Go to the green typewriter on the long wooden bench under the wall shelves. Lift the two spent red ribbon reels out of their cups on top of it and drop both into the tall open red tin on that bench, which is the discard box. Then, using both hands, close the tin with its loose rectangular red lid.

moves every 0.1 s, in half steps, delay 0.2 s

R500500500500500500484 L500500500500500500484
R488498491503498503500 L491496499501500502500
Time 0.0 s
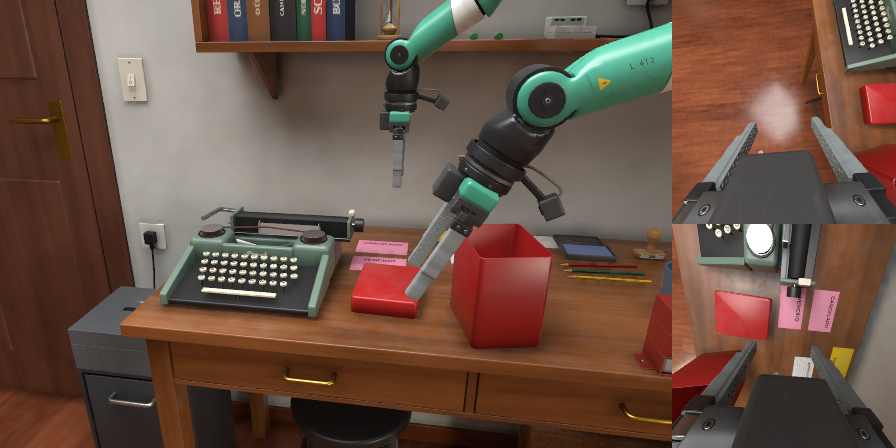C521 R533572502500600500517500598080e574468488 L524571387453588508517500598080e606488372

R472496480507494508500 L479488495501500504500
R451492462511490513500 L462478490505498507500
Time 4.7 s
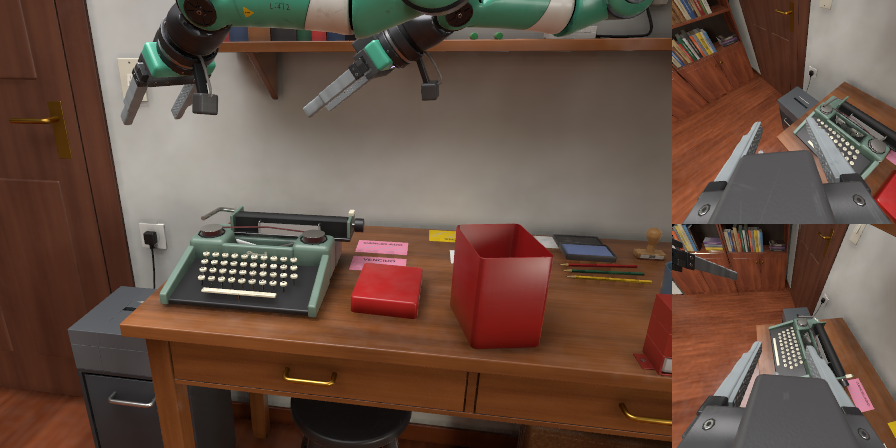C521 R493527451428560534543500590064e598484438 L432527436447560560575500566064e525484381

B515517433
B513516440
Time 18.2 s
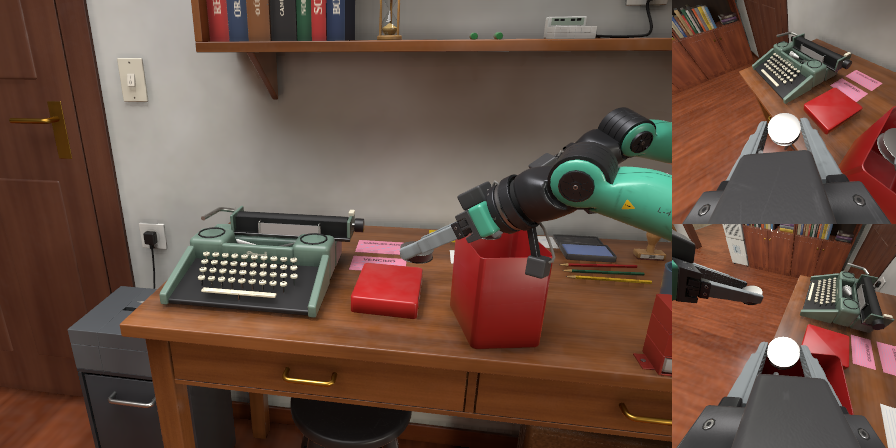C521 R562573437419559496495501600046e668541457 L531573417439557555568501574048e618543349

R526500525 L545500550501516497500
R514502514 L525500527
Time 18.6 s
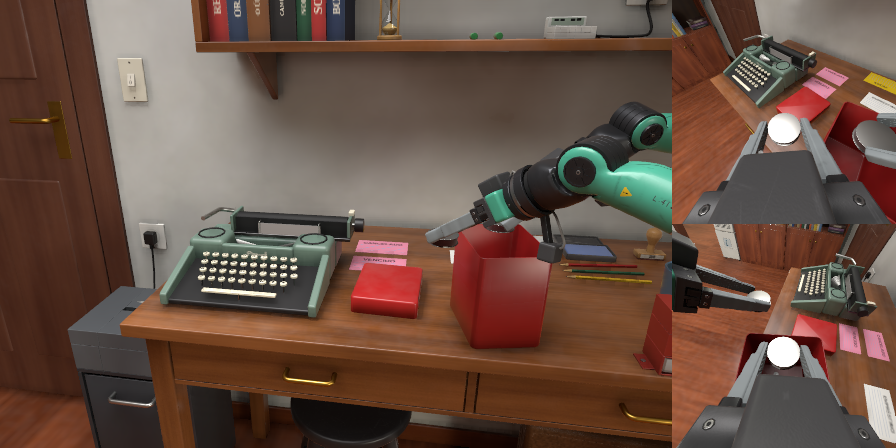C521 R569573443421561500500500600046e677538457 L543573430448558563577500564048e615544346

hold
hold
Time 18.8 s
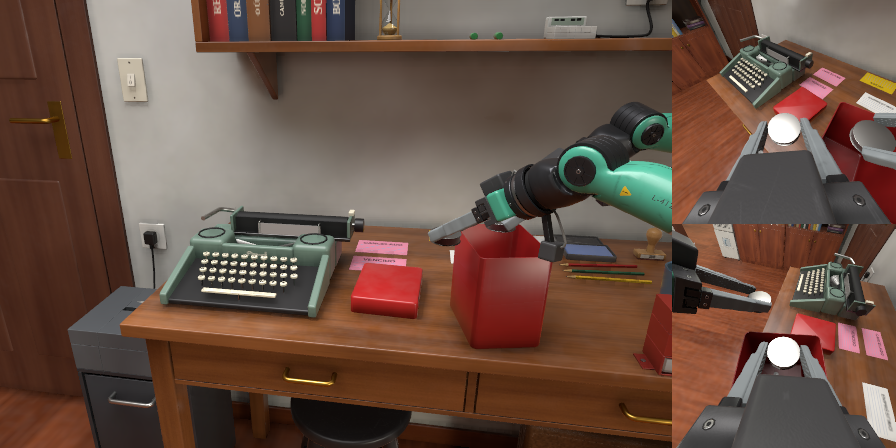C521 R569573444421561500500500600046e677538457 L543573430448558563577500564048e615544346

R500514500
R498530501
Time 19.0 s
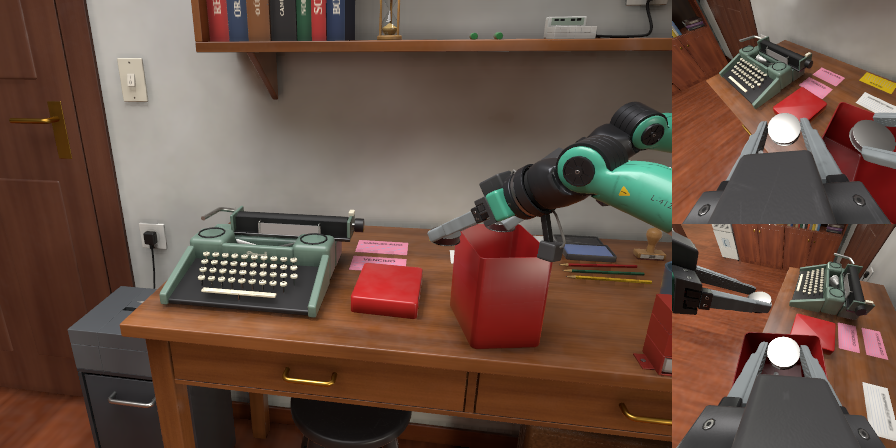C521 R569573443421561500500500600046e677538457 L543573430449558563578500563048e615544346

R496552501
R494566502
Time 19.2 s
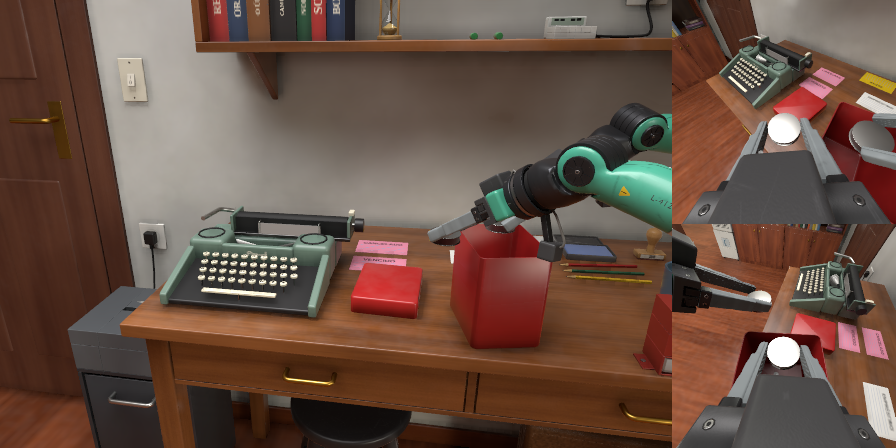C521 R569575443421561500500500600046e677538457 L543573430449558563578500563048e615544347

R496564501500498500500
R498550501
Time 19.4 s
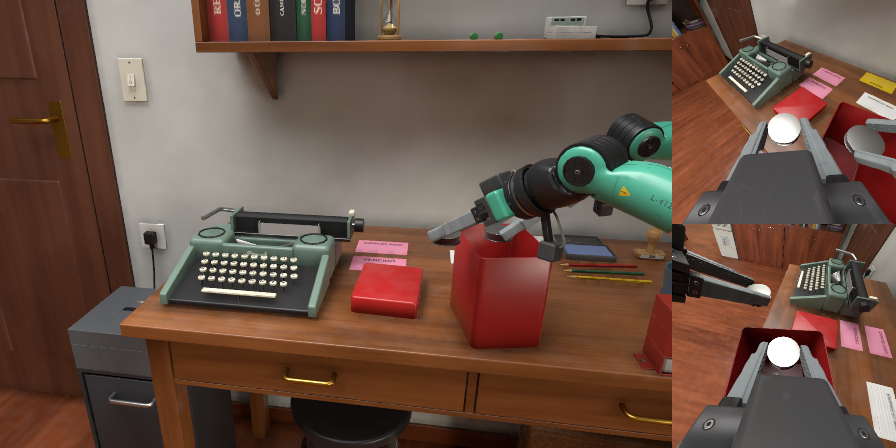C521 R568579444421561500500500600046e677538457 L543573430449558563578500563048e615544347

R500530500
hold
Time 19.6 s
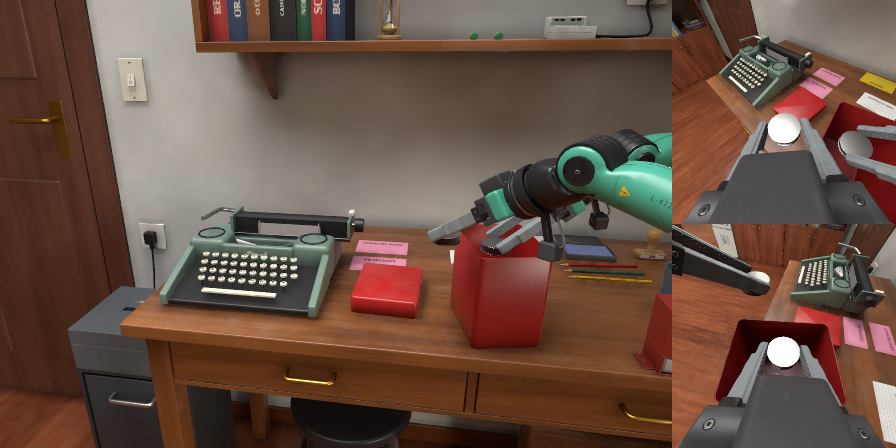C521 R568585444421561500500500600046e676538456 L543573430449558563578500563048e615544347

hold
hold
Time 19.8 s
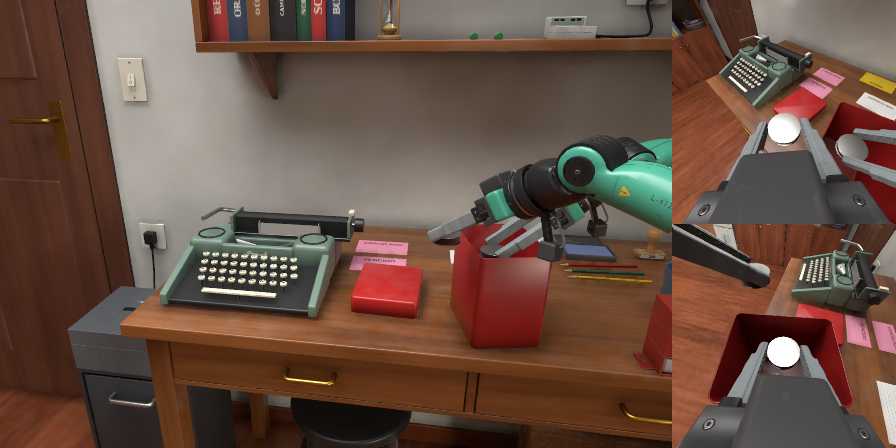C521 R568587444421561500499500600046e676538455 L543573430449558563578500563048e615544347

R500498500500500500514
R500500500500500500510
R500500500
hold
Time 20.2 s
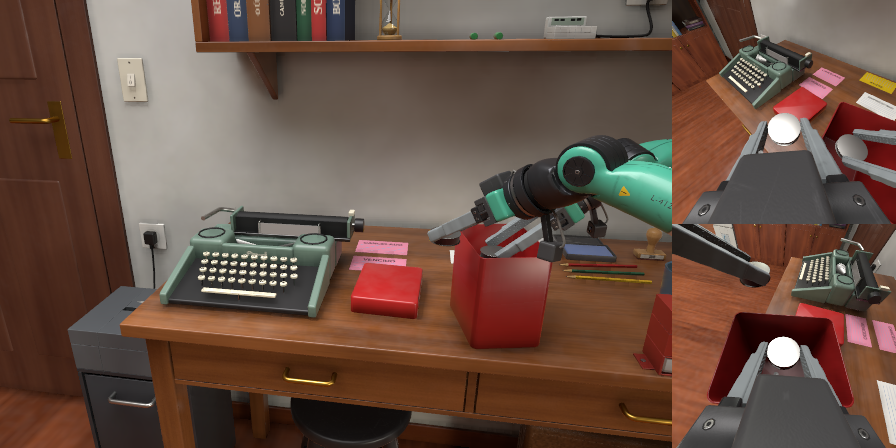C521 R568587444421561500499500600046e675538455 L543573430449558563578500563048e615544347

hold
hold
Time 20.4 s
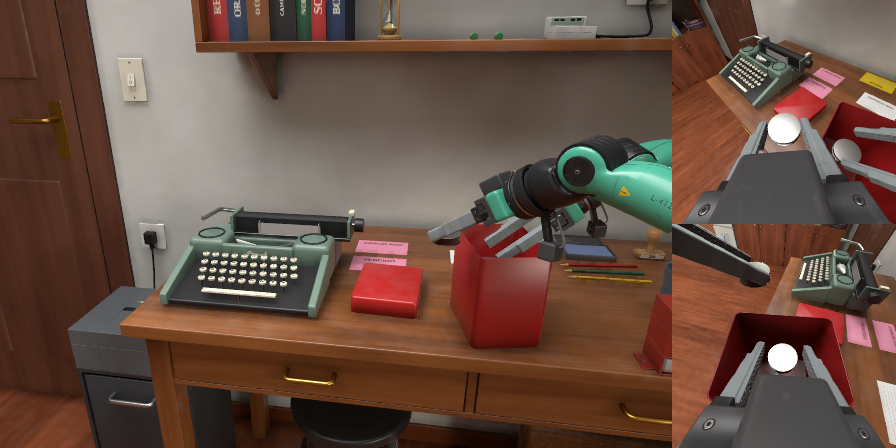C521 R568587444421561500499500600056e675538455 L543573430449558563578500563048e615544347

R500496500
R500472500
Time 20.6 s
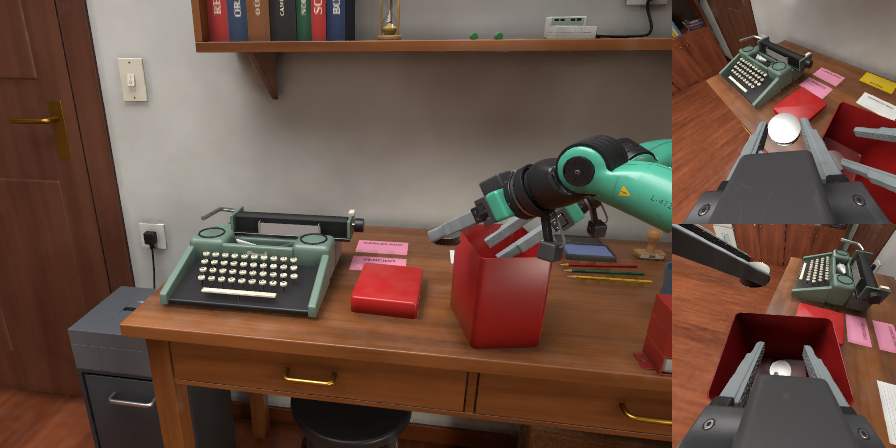C521 R568587444421561500499500600056e675538455 L543573430449558563578500563048e615544347

R500446500
R500426500
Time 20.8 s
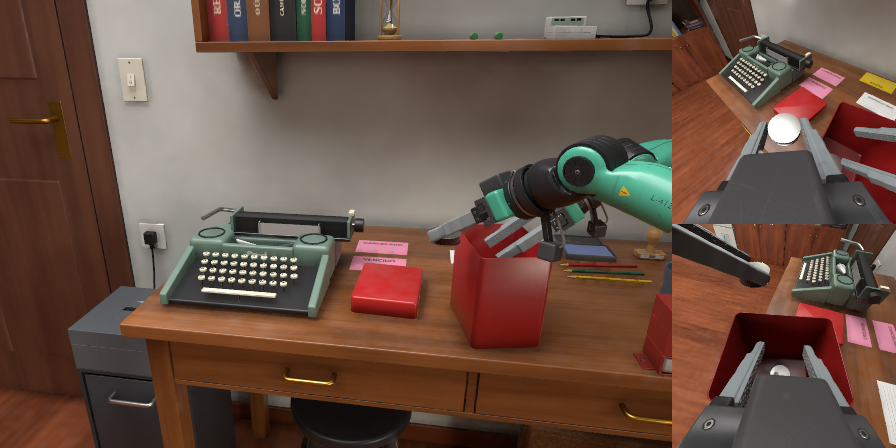C521 R568587444421561500499500600056e675538455 L543573430449558563578500563048e615544347

R497424503502500499500
R483444519513494500500
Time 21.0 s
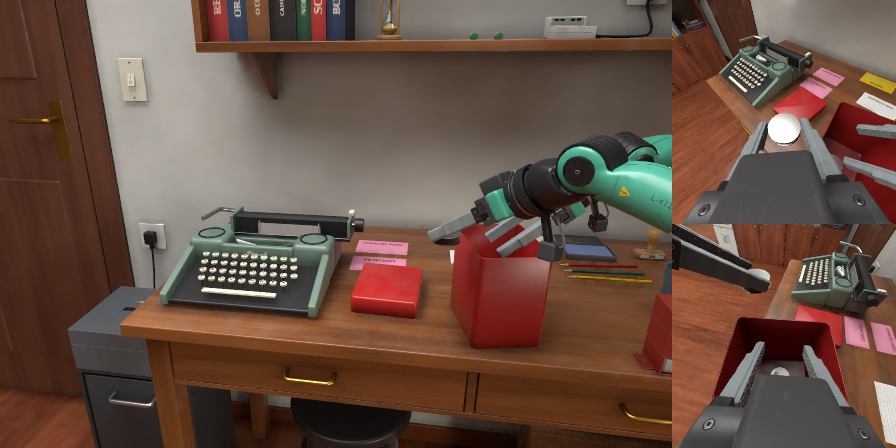C521 R568583444421561500500500600056e676538456 L543573430449558563578500563048e615544347

R465468540526486501500 L505500502500502500500
R444486569547476502500 L522500514500508500500
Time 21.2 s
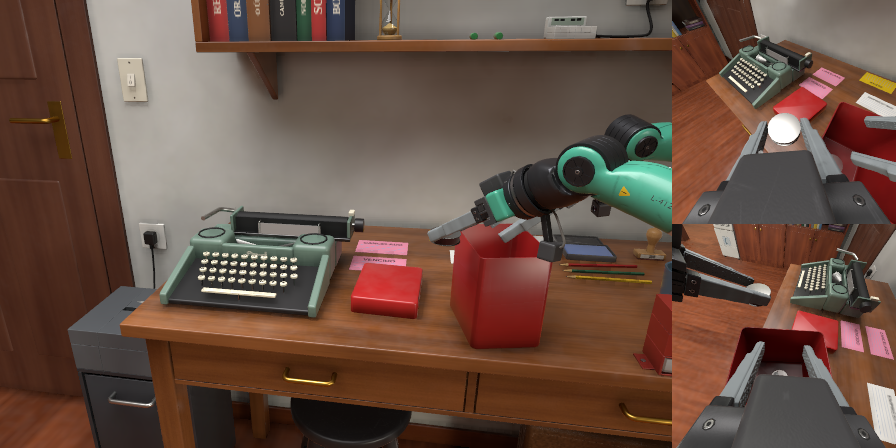C521 R568576444421562500499500600056e676538456 L543573430449558563578500563048e615544347

R428492591563468503500 L547500530500518500500
R418492605575464501500 L585500555500532500500
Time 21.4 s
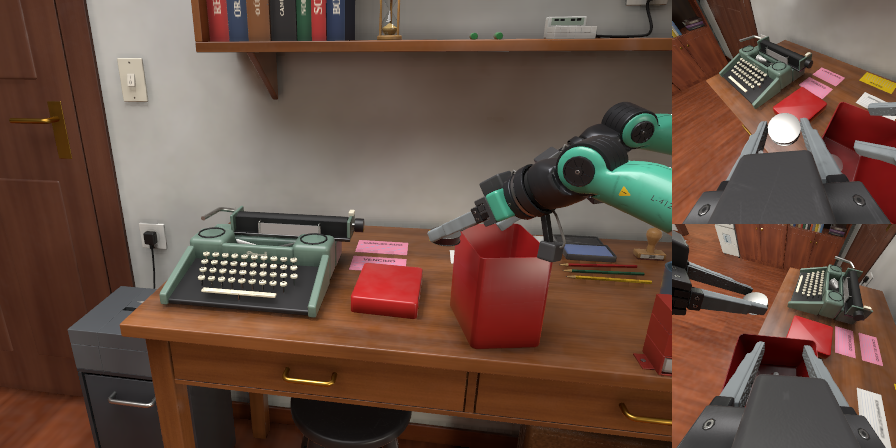C521 R564572448421561501494490599056e672540450 L543573431449558563578500563048e615544346

R418494610578464500500 L615500572500542500500
R419496612580464497500 L622512576502544499500
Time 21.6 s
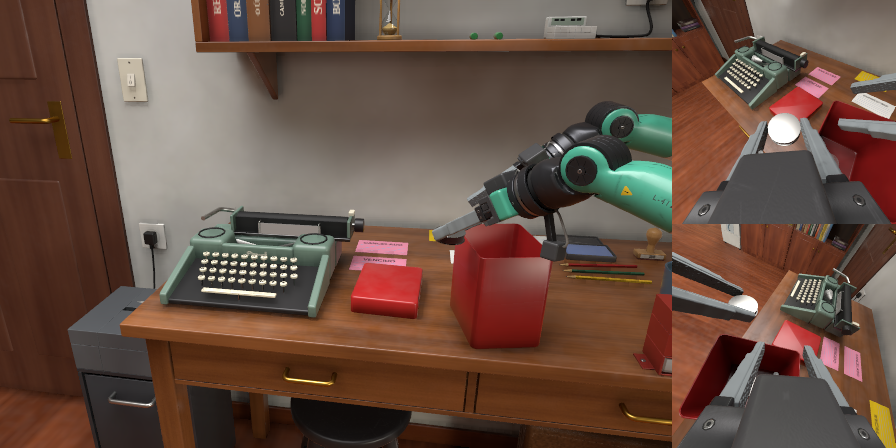C521 R557572456420560505484471594056e665542447 L548573434452558566581500558048e614543345

R420498611580464493500 L608526566501540497500
R422500610579466489500 L573550544501528497500
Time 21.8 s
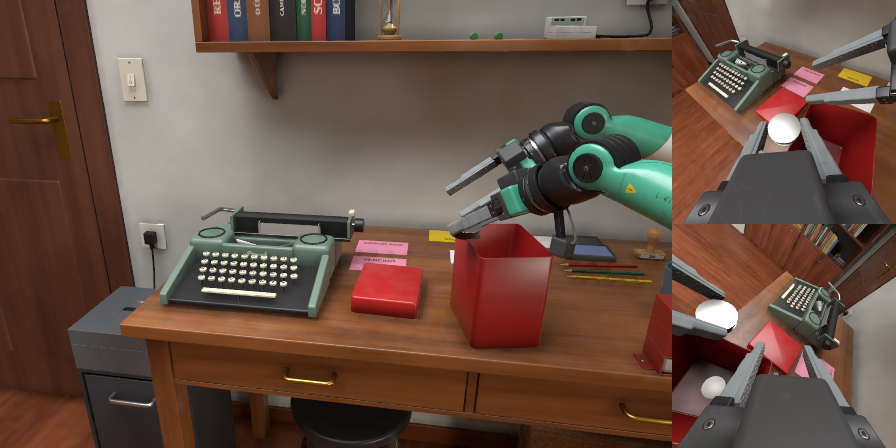C521 R552571463419558509477455586056e661543446 L555573438459558570586501551048e613543344

R425500605576466486500 L538566523
R437500590566472487500 L515568507500508500500
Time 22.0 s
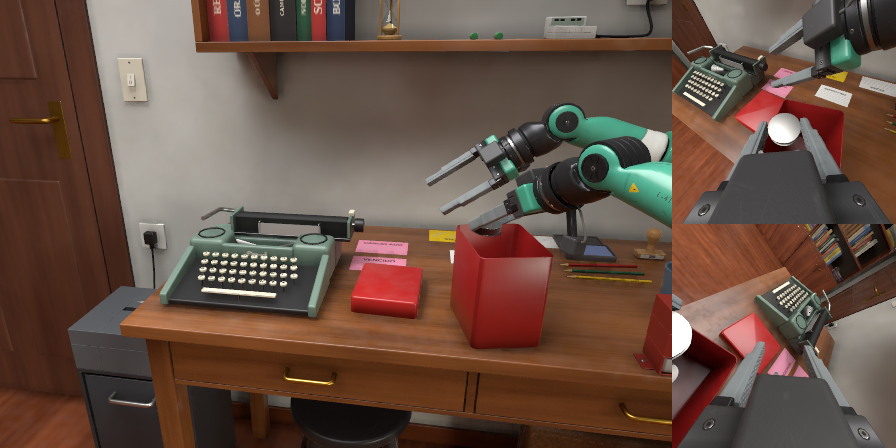C521 R543571476419557515465432565056e648545448 L567576446469558575593500537048e611544344

R452500568549478489500 L504552501
R472502540530488494500 L502530499
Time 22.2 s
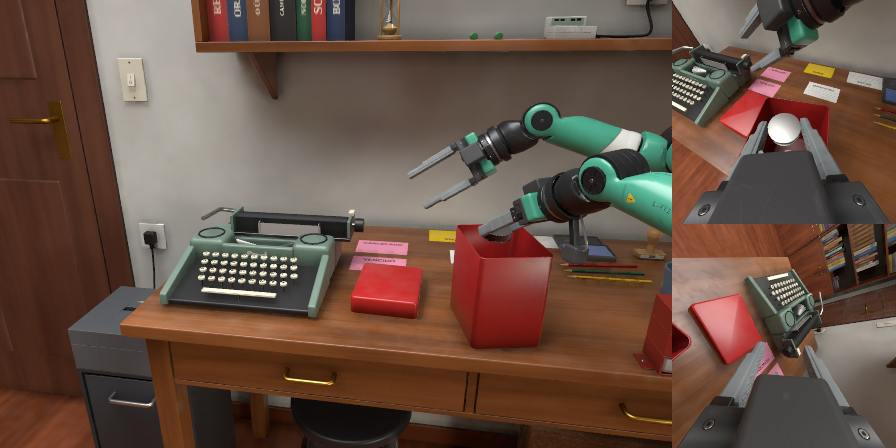C521 R538571483419556518458424549056e644545450 L570580447472558577594500534048e611544344

hold
hold
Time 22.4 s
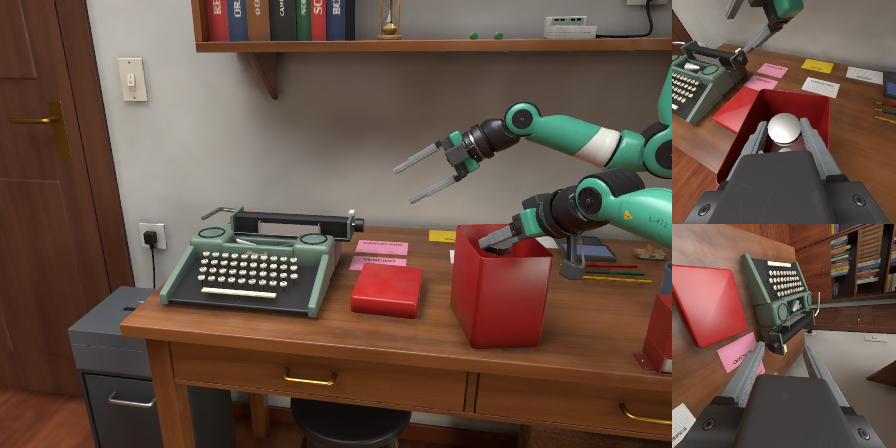C521 R533571490420556522452418532056e638545452 L570586448473558577595500533048e611544344

R500500500502500499500
hold
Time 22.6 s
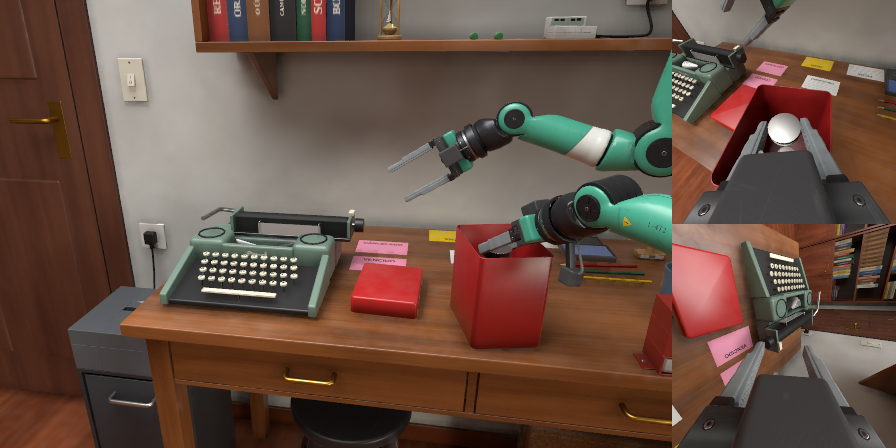C521 R531571492420555523450417526056e636545453 L570587447473558577595500532048e611544344

hold
R500506500 L500500500500498500515
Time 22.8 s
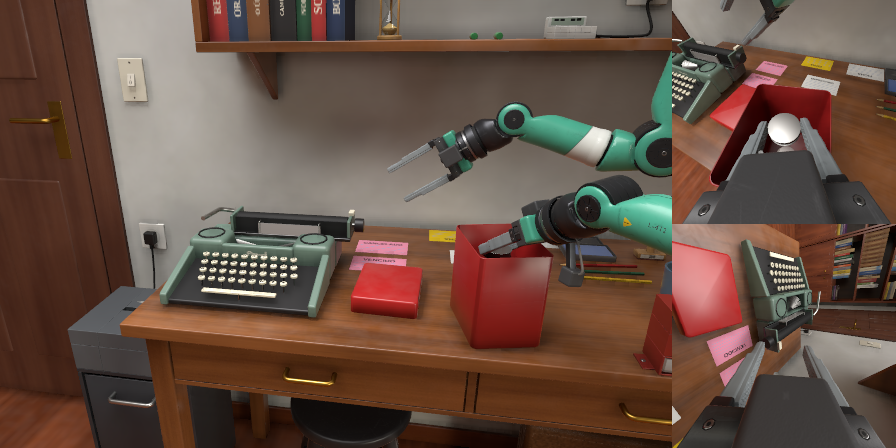C521 R531571492420555523450417526056e636545453 L570587447473558577595500532048e611544344

R500512500499498498500 L500500500500498500509
R499524503500498494500 L500500500500500500500
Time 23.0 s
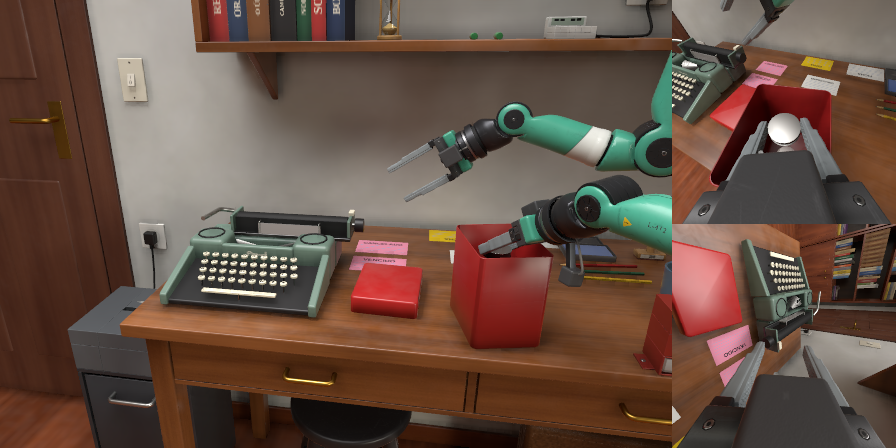C521 R531571492420555523450417526056e636545453 L570587447473558577595500533048e610544344

R498532505499496492500 L500496500
R498542505500496489500 L498474501
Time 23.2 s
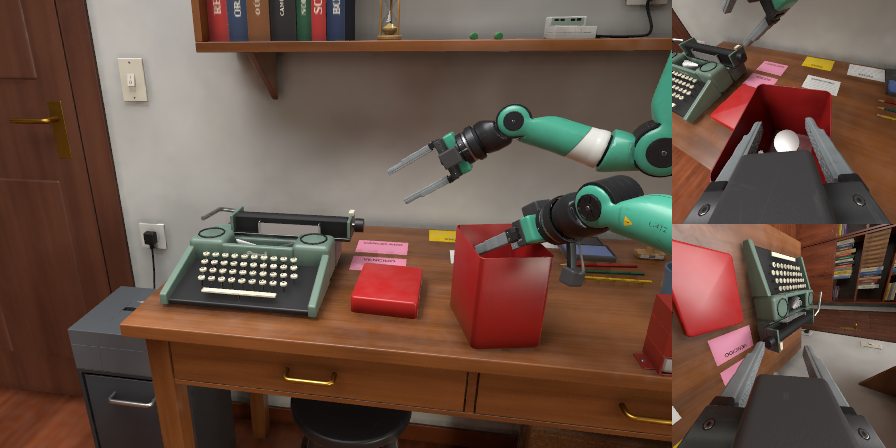C521 R531573492420556523449418525056e636545453 L570587447473558577594500533063e610544344

R499548504500496489500 L500446500
R499550504500496487500 L500426500
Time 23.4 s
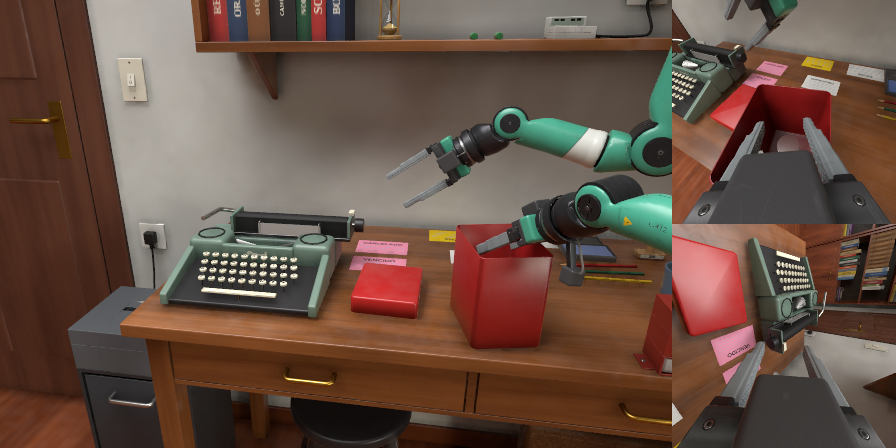C521 R531576492422558522447419525056e635544454 L570587447473558577595500533057e610544344

R500550506500496487500 L497424499
R498548507500494487500 L484444502498502507500
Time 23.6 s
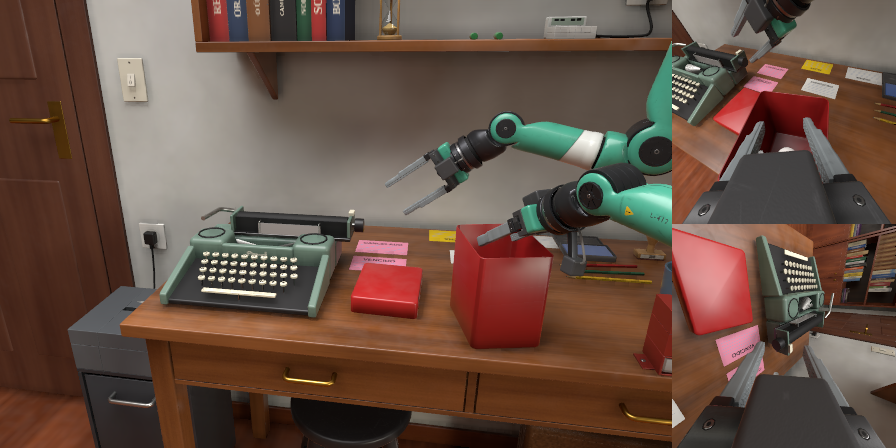C521 R531580493423561521444421524056e634544454 L570581447473558577595500533057e611544344

R500550506500494489500 L463466503495504517500
R499548504500494489500 L429484504490508531500
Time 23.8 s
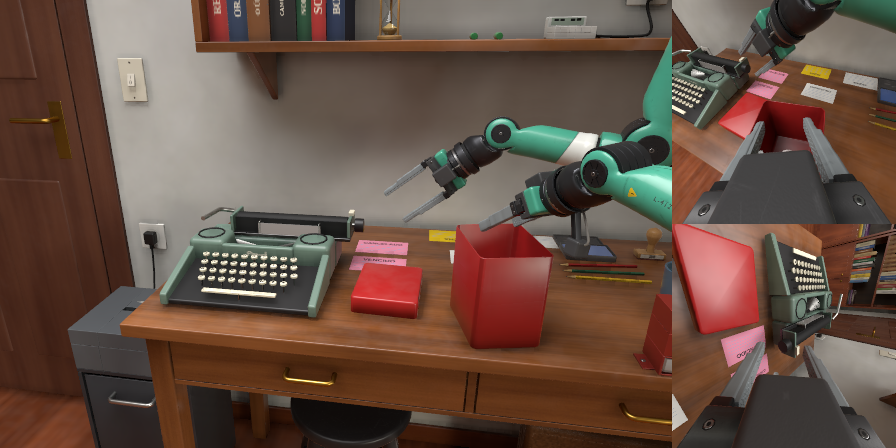C521 R531586493426564519440424523056e632544456 L570574447473558577595501532057e611544344

R499550504500496489500 L395490503484510544500
R498548505500496489500 L368492504475512555500
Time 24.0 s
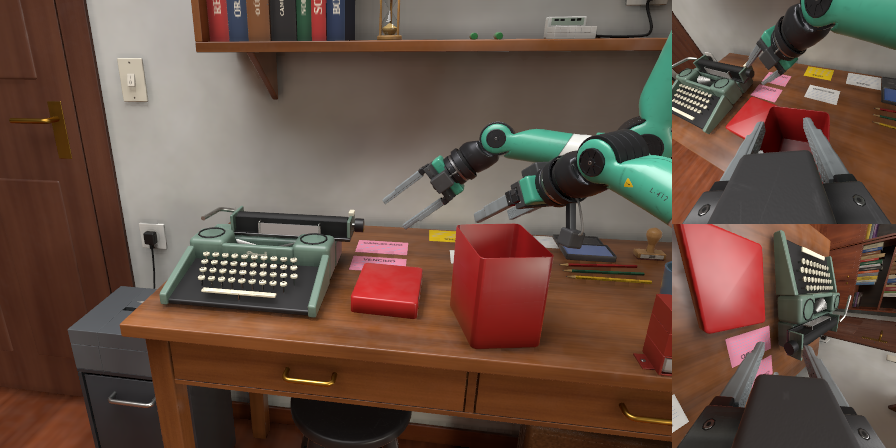C521 R531589494427566518437425522056e631544456 L566572448471558576595506531057e610544345

R498550507500496489500 L353494503471514563500
R500550506500496489500 L353500503467514563500
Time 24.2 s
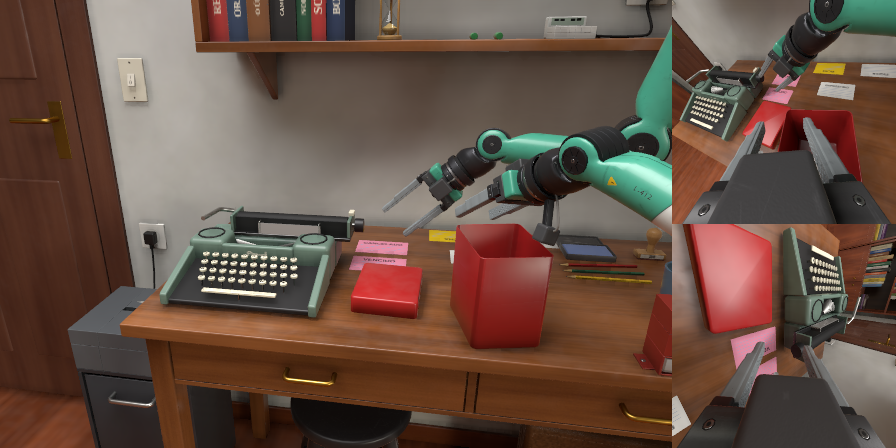C521 R531594494430569517434428521056e628543457 L554571448464557574593526525057e608545352

R498548505500496489500 L361510503467514556500
R496546506501496491500 L386530502466512542500
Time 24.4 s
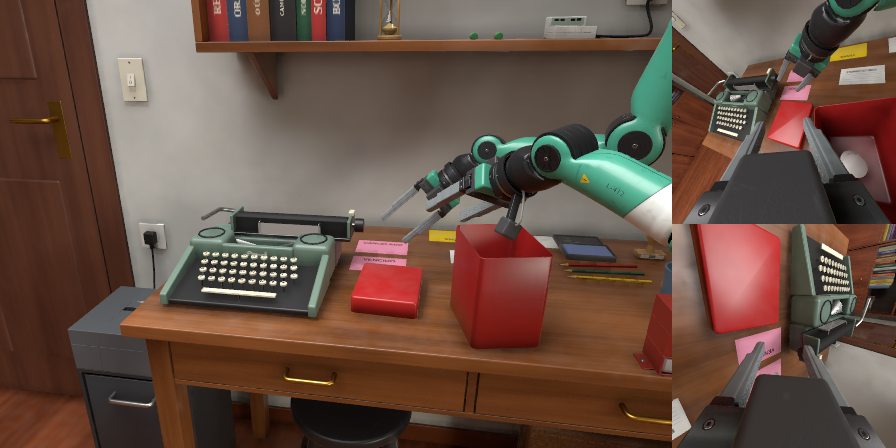C521 R530598495431571517432429520056e627543458 L544571448458556571589541520057e607545355

R494540506501496491500 L413552499467510527500
R494532506500496494500 L446578498469508509500
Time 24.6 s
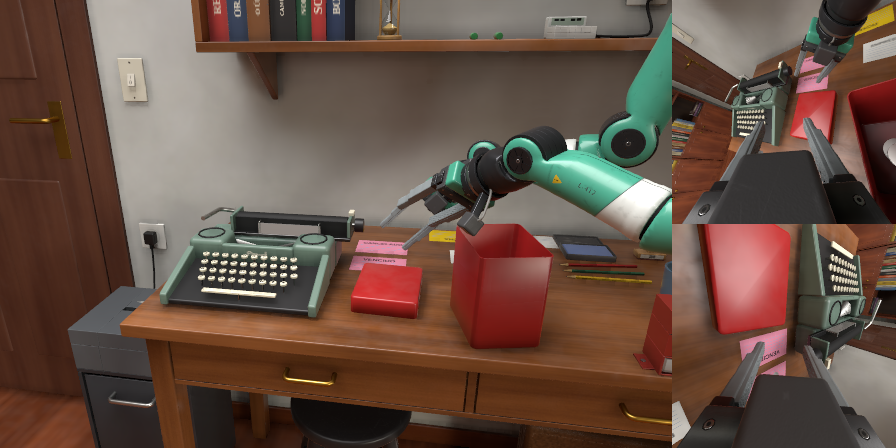C521 R530603495434573516429432519056e624541460 L529573449451556566580559509057e600545363

R493522505 L470596498471506495500
R494512502501498497500 L484606497473506488500
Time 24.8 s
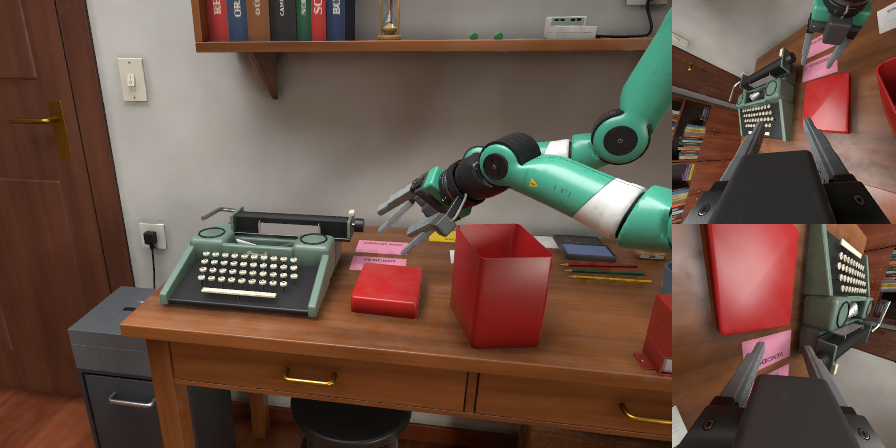C521 R530606496435574515428433518056e623541460 L524577449450559563577563502057e598545365

L488608496471504485500
L492602494473504484500
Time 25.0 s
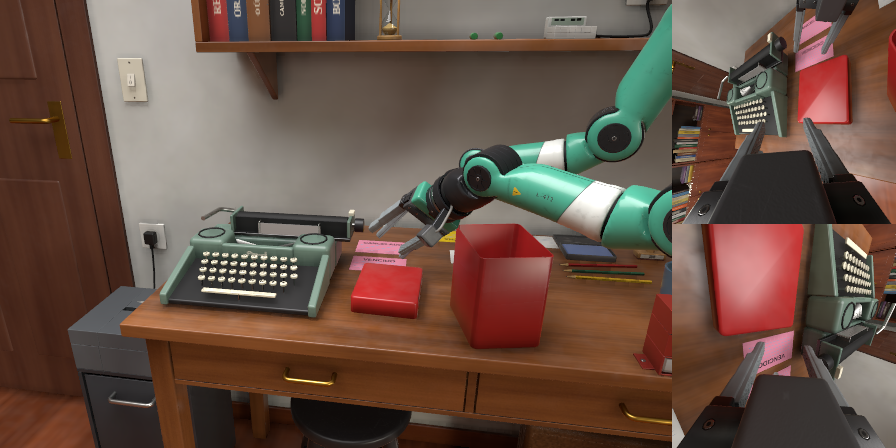C521 R529608496436575515427434517056e620540462 L522588449453567558579561494057e593543370

L492592496476504485500
L495572498481502490500
